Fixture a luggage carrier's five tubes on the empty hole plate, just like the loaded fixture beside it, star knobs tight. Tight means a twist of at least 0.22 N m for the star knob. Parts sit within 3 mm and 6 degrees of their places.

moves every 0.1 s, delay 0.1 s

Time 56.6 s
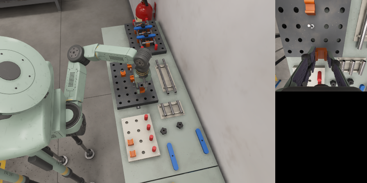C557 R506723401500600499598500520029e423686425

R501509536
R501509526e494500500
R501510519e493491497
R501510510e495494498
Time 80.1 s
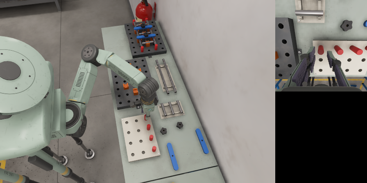C557 R512729361500600500520500402033e443680420

R500516501
R499514500
R499509500
R500505500
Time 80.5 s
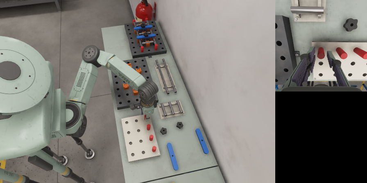C557 R512736361500600500520500402033e444682421

hold
hold
R500500500500500500467
hold
hold
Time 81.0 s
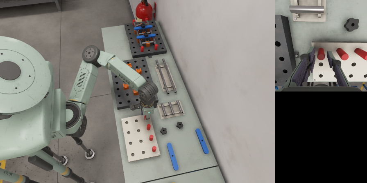C557 R512736361500600500520500402032e444683421

hold
hold
hold
hold
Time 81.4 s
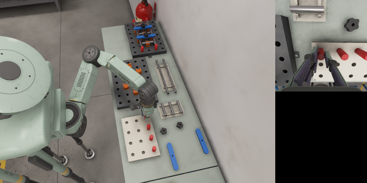C557 R512736361500600500520500402018e444683421

hold
hold
hold
R500494500
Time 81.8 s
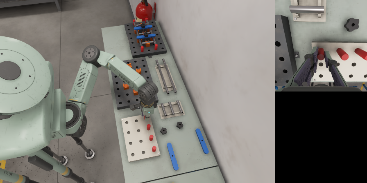C557 R512736361500600500520500402018e444683421

R500486500
R500478502
R499473506501498500500
R497474519500493500500e485488498
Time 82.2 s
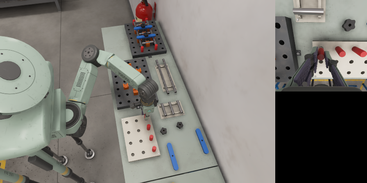C557 R512731362500600500520500402018e443681420

R495478533500486500500
R494483545500480500500
R493487550500478500500
R493491553500477500500
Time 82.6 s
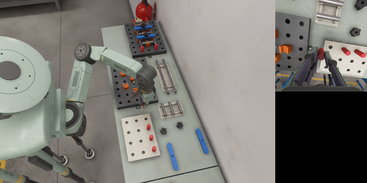C557 R510721375500600500539500408018e433677421

R492493554501477500500
R492495555501476501500
R492496555501476501500
R492498555501476500500
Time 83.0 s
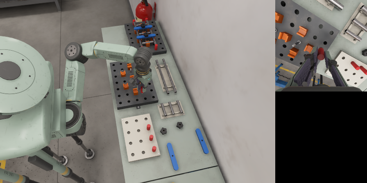C557 R507718398500600499568500427018e422678422

R493499553501477500500
R493500555500476500500
R493501554501477500500
R492503554501477500500
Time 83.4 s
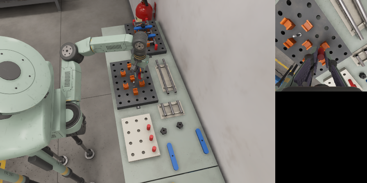C557 R503717426500600499592500461018e415679423

R492504553501477500500
R493505553501477500500
R493507552501477500500
R494509546501480500500
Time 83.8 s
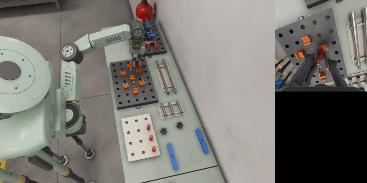C557 R499719450500600499600500495018e416681424

R495511540501483500500
R497513529501488500500
R499514518501493500500
R500513509501497500500
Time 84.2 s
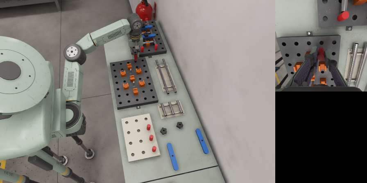C557 R497724464500600499599500517018e419684425

R501511503
hold
R500502499
hold
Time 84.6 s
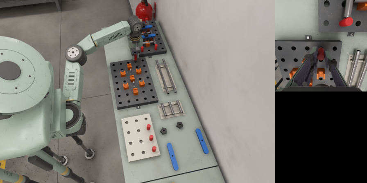C557 R497728467500600500598500520018e419686425

hold
R500499500
R500500500
R500501500
R500503500
R500504500
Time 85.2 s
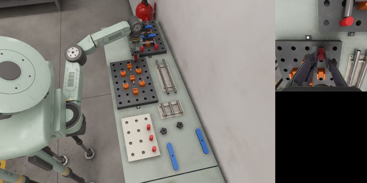C557 R497729467500600500598500520018e419686425

R500505500
R500505500
R500506500
R500506500
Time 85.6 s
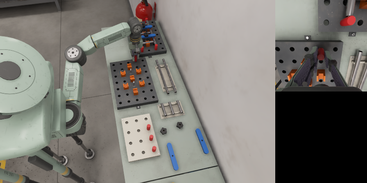C557 R497731467500600500598500520018e418687426

R500505500
R500503500
hold
hold
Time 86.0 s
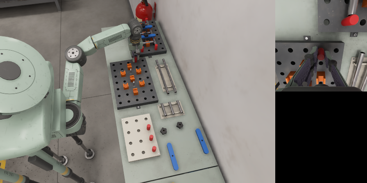C557 R497733467500600500598500520018e418688426

R500501500500500500515
hold
hold
hold
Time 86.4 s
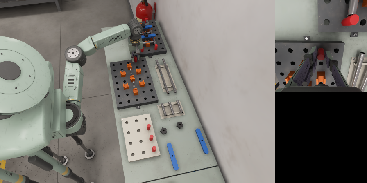C557 R497734467500600500598500520025e418688426

hold
hold
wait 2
R500493500
R500486500
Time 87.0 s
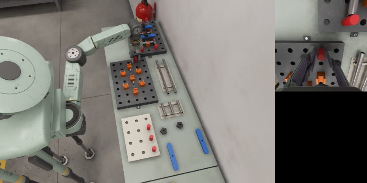C557 R497733467500600500598500520033e418688426

R500481497
R501478491
R504480476
R506483462
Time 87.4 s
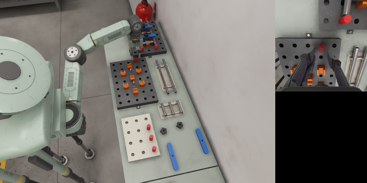C557 R498724461500600500598500520033e418683424

R507488452
R508491447e494499499
R508495446e496501500
R508497447e500497499
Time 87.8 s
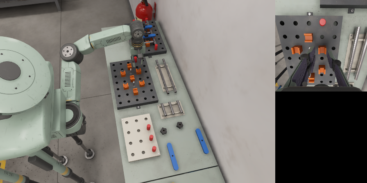C557 R501720442500600501598500520033e415681423

R509498445e503496499
R509499445e508502501
R509500446e512506503
R508500445
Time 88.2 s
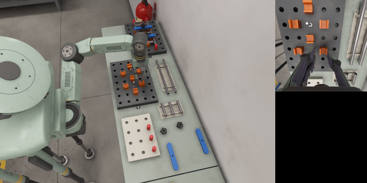C557 R504719418500600501598500520033e416680423

R508501445
R509502445
R509503446
R508503445
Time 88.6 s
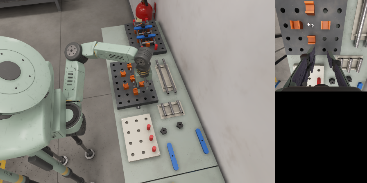C557 R508720394500600501598500520033e423678422

R508504446e531503498
R509504446e535504497
R509506446e535499493
R508506446e540505493
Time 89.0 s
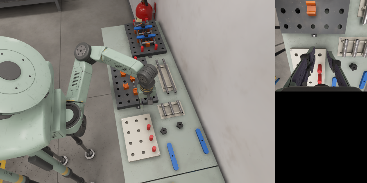C557 R512722367500600501598500520033e440676419

R507507454e537507493
R507508461
R505509471
R503509478e519507495
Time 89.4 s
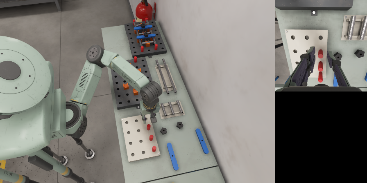C557 R514725351500600501598500520033e451677416

R502510488e515515500
R501510495e509516503
R500506500e503510503
hold
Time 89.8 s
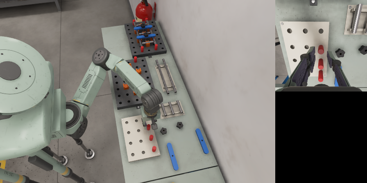C557 R515729347500600500598500520033e458682415

hold
hold
R500507500
R500514500
R501515499
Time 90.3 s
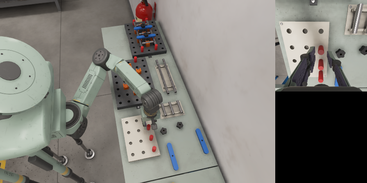C557 R515731347500600500598500520033e458684416

R500514499
R500510500
R500506501
hold
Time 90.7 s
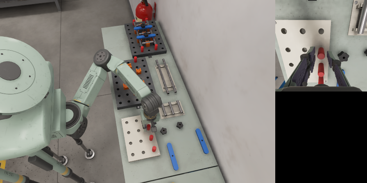C557 R515736347500600500598500520033e458686417

hold
R500500500500500500467
hold
hold
